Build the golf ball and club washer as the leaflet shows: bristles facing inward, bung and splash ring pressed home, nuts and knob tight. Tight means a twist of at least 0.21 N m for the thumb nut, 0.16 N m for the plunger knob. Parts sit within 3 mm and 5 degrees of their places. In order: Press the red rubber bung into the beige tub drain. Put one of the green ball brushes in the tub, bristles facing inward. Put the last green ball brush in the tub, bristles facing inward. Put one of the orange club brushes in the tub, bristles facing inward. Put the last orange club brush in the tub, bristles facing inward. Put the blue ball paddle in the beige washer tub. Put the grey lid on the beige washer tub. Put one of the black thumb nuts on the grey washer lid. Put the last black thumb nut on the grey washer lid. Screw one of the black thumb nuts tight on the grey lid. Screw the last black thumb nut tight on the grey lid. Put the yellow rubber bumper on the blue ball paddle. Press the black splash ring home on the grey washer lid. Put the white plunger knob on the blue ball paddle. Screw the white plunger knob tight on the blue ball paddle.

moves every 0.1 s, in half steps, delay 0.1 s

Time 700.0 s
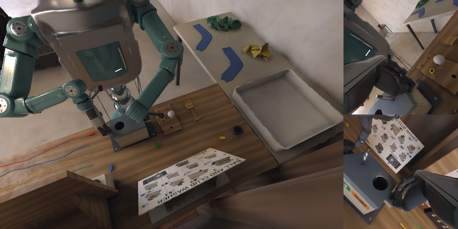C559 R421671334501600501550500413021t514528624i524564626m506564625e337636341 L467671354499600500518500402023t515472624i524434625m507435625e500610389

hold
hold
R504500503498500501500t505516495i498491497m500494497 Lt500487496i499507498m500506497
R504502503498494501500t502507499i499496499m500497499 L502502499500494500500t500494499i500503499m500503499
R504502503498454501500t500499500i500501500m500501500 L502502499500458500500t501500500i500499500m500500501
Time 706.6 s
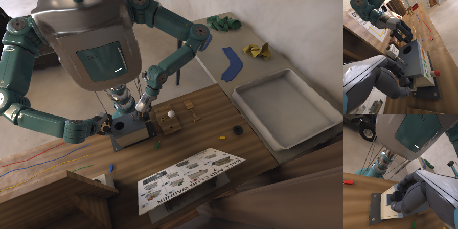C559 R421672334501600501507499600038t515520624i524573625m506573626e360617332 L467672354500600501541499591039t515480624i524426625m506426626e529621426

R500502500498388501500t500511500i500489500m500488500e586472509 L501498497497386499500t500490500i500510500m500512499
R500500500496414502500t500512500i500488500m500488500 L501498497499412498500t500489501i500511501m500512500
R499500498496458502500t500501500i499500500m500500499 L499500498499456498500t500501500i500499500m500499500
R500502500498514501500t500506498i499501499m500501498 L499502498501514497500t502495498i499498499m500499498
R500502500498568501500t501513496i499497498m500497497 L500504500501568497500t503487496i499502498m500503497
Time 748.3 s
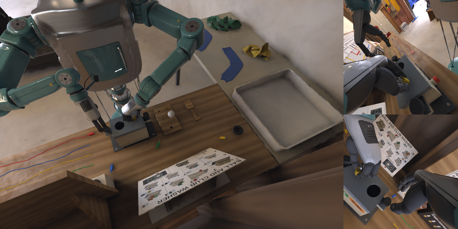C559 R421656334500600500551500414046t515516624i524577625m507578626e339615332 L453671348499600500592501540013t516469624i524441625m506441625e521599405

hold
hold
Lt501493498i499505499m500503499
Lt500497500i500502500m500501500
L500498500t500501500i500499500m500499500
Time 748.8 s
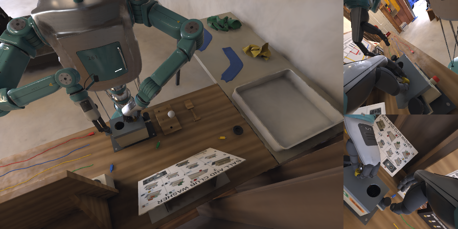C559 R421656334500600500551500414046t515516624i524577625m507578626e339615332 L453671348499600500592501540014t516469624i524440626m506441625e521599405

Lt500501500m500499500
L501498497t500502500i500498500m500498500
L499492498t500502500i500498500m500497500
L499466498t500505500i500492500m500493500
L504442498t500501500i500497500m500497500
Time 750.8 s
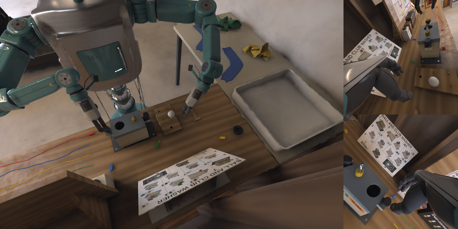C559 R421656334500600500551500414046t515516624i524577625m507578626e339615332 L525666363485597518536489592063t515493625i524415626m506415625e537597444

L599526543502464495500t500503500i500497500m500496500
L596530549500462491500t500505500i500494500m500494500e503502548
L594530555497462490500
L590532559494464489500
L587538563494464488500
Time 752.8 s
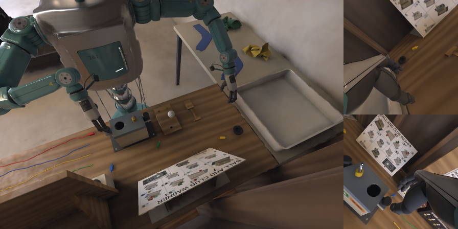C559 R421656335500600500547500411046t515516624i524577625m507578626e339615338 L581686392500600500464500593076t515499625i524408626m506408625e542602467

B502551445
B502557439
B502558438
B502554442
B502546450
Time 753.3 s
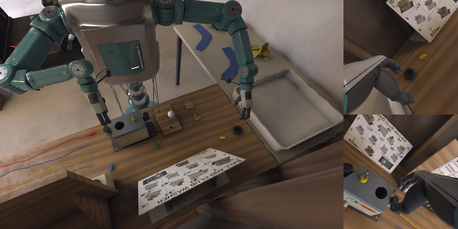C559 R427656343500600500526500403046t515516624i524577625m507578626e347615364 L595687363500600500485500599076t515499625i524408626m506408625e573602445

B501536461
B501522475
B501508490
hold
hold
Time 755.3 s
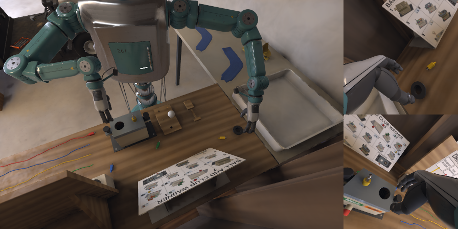C559 R428656345500600500518500402046t515516624i524577625m507578626e351615372 L596687350500600501495499600076t515499625i524408626m506408625e583605435

L498500496498500501500e498510505
L500500500e499510507
L503500501e499510503
L504498503e499508507
L505498504e500506504
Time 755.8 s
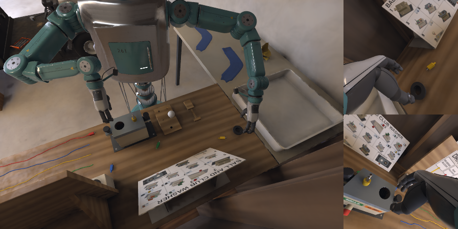C559 R428656345500600500518500402046t515516624i524577625m507578626e351615372 L596687349499600500495500600076t515499625i524408626m506408625e583607436

L505500504500498500500e500506504
L505498502e500506504
L505500502e500504504
L504498503e500502504
hold
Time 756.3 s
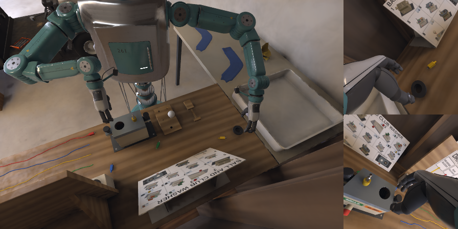C559 R428656345500600500518500402046t515516624i524577625m507578626e351615372 L597687350499600500494500600076t515499625i524408626m506408625e583608437

L501500502
hold
hold
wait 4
L498500501
hold
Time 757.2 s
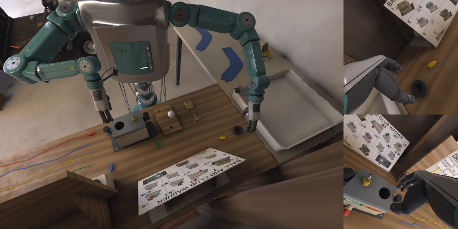C559 R428656345500600500518500402046t515516624i524577625m507578626e351615372 L597687350499600500494500600076t515499625i524408626m506408625e583608437

hold
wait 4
L498532501
L496564502
L496588500
L499590498
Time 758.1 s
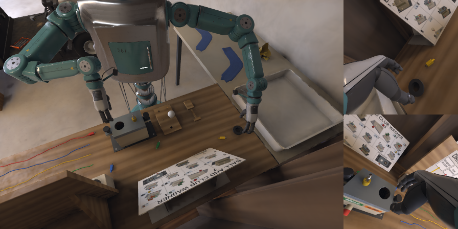C559 R428656345500600500518500402046t515516624i524577625m507578626e351615372 L597695351499600500495500600076t515499625i524408626m506408625e581615435

L500576500
L501550502
L501524502
L501508502501500497500
hold
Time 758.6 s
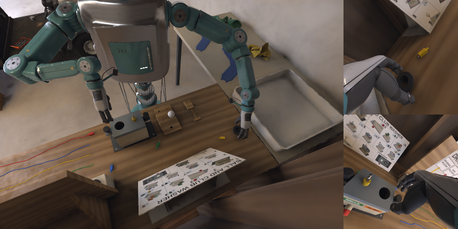C559 R428656345500600500518500402046t515516624i524577625m507578626e351615372 L597710351499600500495500600076t515499625i524408626m506408625e578624432

Lt500498500m500503500
Lt500493500i500506500m500508500
Lt500489500i500509500m500512500
Lt500489500i500509500m500512500
Lt500490500i500509500m500511500
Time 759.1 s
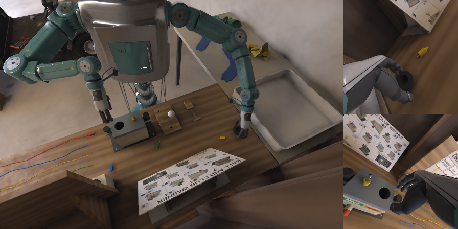C559 R428656345500600500518500402046t515516624i524577625m507578626e351615372 L597710351500600500495500600060t515491625i524415626m506418625e578624432

Lt500491500i500510500m500505500
Lt500500499i500498500m500501500
Lt500496499i500497499m500503498
Lt501492499i500500499m500505498
Lt501491500
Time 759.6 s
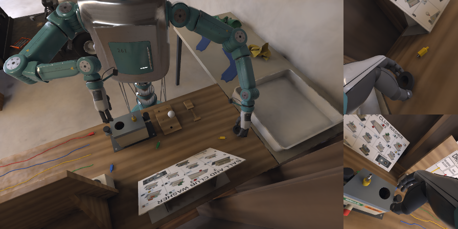C559 R428656345500600500518500402046t515516624i524577625m507578626e351615372 L597710351500600500495500600052t515487624i524419625m506422625e578624432

Lt500489499i500505500m500508499
hold
hold
hold
R488490499497496499500 L502472499t500489499
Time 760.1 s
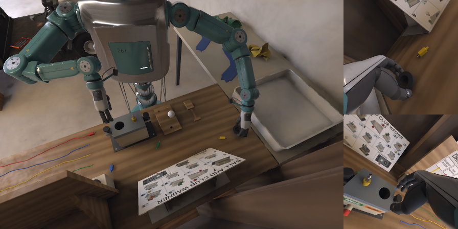C559 R428656345500600500518500402046t515516624i524577625m507578626e351615372 L597710351500600500494500600050t515486624i524421625m506422625e578624432

R477478499496490497500 L496444497
R463464499495486498500 L471428492500502500500
R454458499494484497500 L440434488501504502500
R452454498494482497500 L415450484504506503500
R452454498494480497500 L399464480504506503500
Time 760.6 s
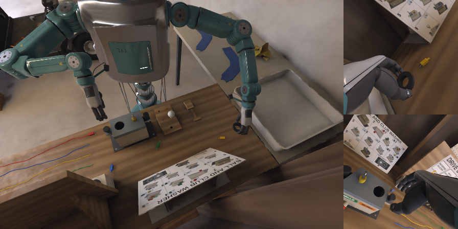C559 R420648345502600496528495404046t515516624i524577625m507578626e338609380 L589696349500600501496499600049t515486624i524421625m506423625e582613435

R452452498492480497500 L393472477504506503500
R450450499491480496500 L392474475504508503500
R450450499493480495500 L393476477505508502500
R449450497494480497500 L394474478505508502500
R451452496494482497500 L394474478504508503500
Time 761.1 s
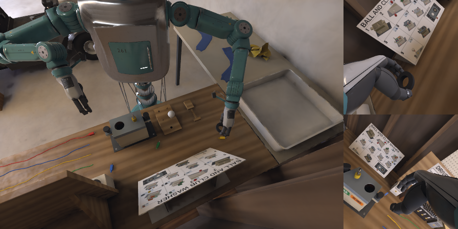C559 R408635344507599490545488412046t515516624i524577625m507578626e324602396 L561688343499600505503495600049t515486624i524421625m506423625e580617431

R452452498494482497500 L391474478504508503500
R453454497494482497500 L391472480504508503500
R453458497494482497500 L389470481504508503500e473532449
R462468497494486497500 L389472481504508503500e468532442
R474476498495490498500 L389472481504510503500e463534438
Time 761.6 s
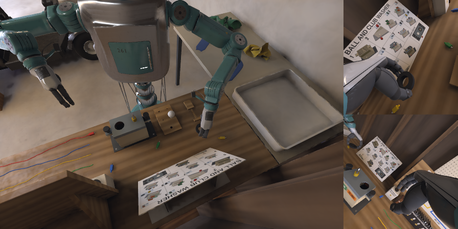C559 R395623343512598485558481421046t515516624i524577625m507578626e316598410 L532681338497600508510492599049t515486624i524421625m506423625e573626419

R486488498 L391472482504510503500e458532436
L395472480501512502500
R500500500 L392474484501512502500
L392476488501512502500
L389478490501514502500
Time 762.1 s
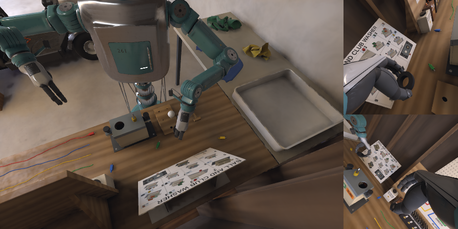C559 R393621343513598483561479423046t515516624i524577625m507578626e316597412 L504674334497599510520490598049t515486624i524421625m506423625e560634402

L389480490499514503500
L387480491499514503500
L387478491499514503500t499489499
L387476491498516501500
L390476492498516501500e423490448
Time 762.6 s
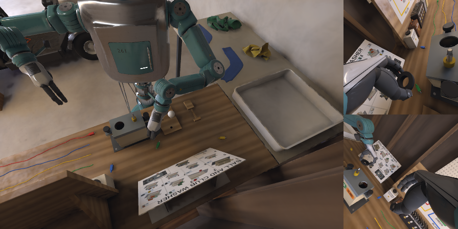C559 R393621343513598484561479423046t515516624i524577625m507578626e316597412 L474668331496599511532491594049t515486624i524421625m506422625e541637387

L392476491499516503500e421484453
L391476494499516503500
L393478506495518503500
L399486523491522500500
L423502542486524498500
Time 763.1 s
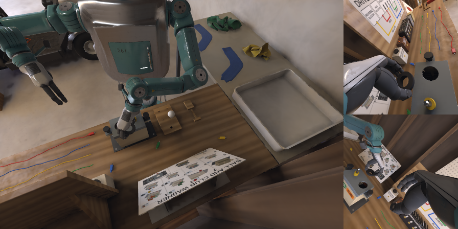C559 R393621343513598484561479423046t515516624i524577625m507578626e316597412 L446662331497600509547493588049t515486624i524421625m506422626e521634378

L445520555483524498500
L471534544487518498500
L489538522
L498528505
hold
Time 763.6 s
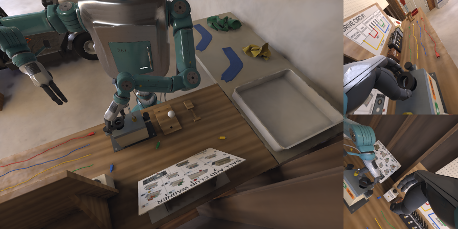C559 R393621343513598484561479423046t515516624i524577625m507578626e316597412 L435669340500600500559500580049t515486624i524421625m506422626e518639380

hold
hold
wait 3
L499502498
L498506496
L498508496
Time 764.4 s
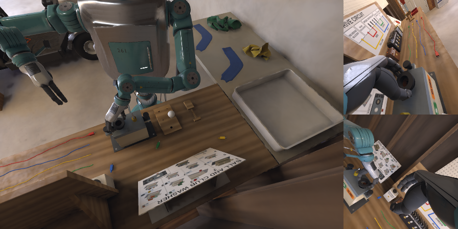C559 R393621343513598484561479423046t515516624i524577625m507578626e316597412 L435670340500600500559500581049t515486624i524421625m506422626e518639380

L499508498
L500506500
L500508500
L500508500
L500510500
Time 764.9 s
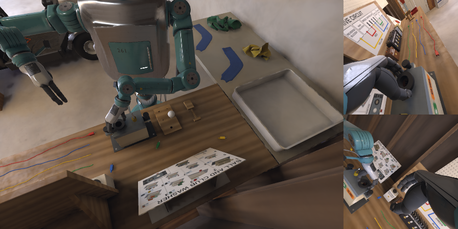C559 R393621343513598484561479423046t515516624i524577625m507578626e316597412 L435672340500600500559500581049t515486624i524421625m506422626e518640381

hold
L500504500
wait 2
L500502500t500495500i500502500m500504500
L500500500t500501500i500500501m500501500
L500498500i500499500m500499500
L500496500t500501500i500498500m500498500
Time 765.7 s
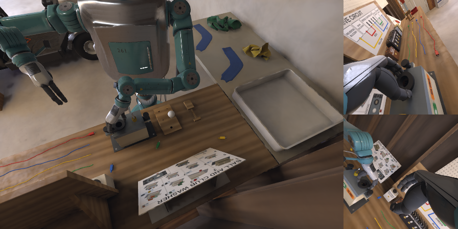C559 R393621343513598484561479423046t515516624i524577625m507578626e316597412 L435673340500600500559500581051t515487625i524421626m506423626e518640381

L501490502t500502500i500497500m500498500
L499484503t500499500i500500499m500501500
L497480504t500498500i500501500
L497482504t500497500i500503500m500503500
Lt500492500i500507500m500506500
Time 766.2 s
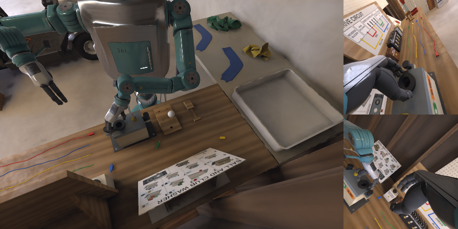C559 R393621343513598484561479423046t515516624i524577625m507578626e316597412 L435669340500600500559500581052t515487625i524420626m506422626e518639380

L499500498t500489500i500510500
L499504498t500494500i500506500m500506500
L500506500t500496500i500505500m500504500
Li500502499m500502499
L500504500t501494499i499504499m500503499
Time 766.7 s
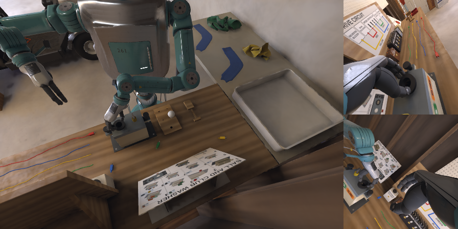C559 R393621343513598484561479423046t515516624i524577625m507578626e316597412 L435669340500600500559500581035t515479625i524429626m506429626e518639380

Lt500499500i500501500m500501500
Lt500496499i500502500m500503500
Lt500501500i500499500m500499500
Li500499500m500499500
hold
L500502500
L500508500
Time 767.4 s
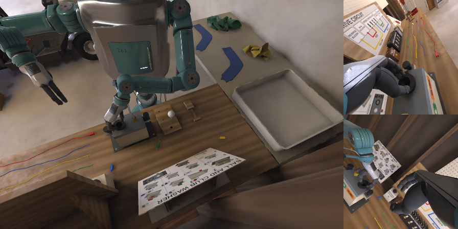C559 R393621343513598484561479423046t515516624i524577625m507578626e316597412 L435670340500600500559500581030t515476624i524431625m506431625e518639380

L502514499
L502516499
L502516499
hold
hold
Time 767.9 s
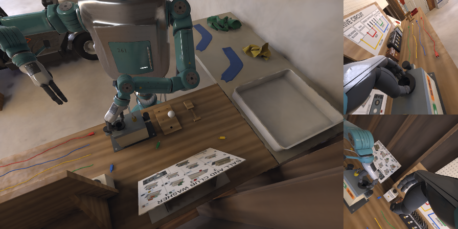C559 R393621343513598483561479423046t515516624i524577625m507578626e316597412 L435670340499600500559501580030t515476624i524431625m506431625e518639381

L500506500t500507501i500492501m500492501
Lt500513500i500485500m501486500
L500482500t500515500i500484500m501485500
L504446503500502500500t500503500i500497500m501493501
L514414509500506500500t500501500i500501500m500498500
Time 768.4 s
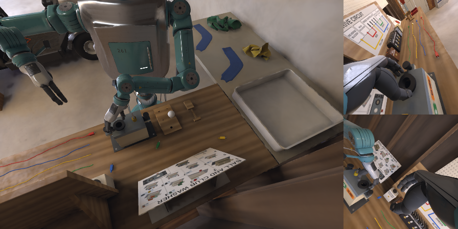C559 R393621343513598484561479423046t515516624i524577625m507578626e316597412 L435666340500600500560500580056t515488624i524417625m507417625e517637379

L529406517500512500500t500501500i500501500
L550412523500520500500t500502500m499500500
L568420530500528500500t500502500i500498500m499499500
L579430535500530500500
L584442540502532499500t500502500i500498500m500499500
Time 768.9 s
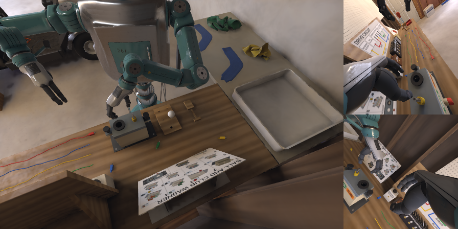C559 R393621343513598484561479423046t515516624i524577625m507578626e316597412 L449644347499600499574501568057t515489624i524418625m506417625e530629378

L590468543501532497500t500501500
L593498544502532499500
L590536543502528499500
L583562542502524499500
L575576540502520499500
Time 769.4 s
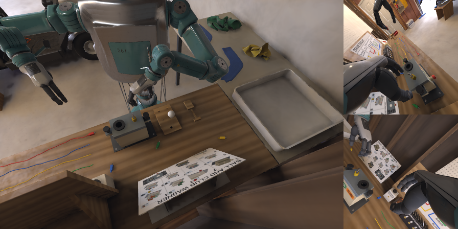C559 R393621343513598484561479423046t515516624i524577625m507578626e316597412 L471646358500600499589501546058t515490624i524416625m506417625e553630392

L571580537502518499500
L571580537502516499500
L572578539502516499500
L572578539502518499500
L569576536500518500500
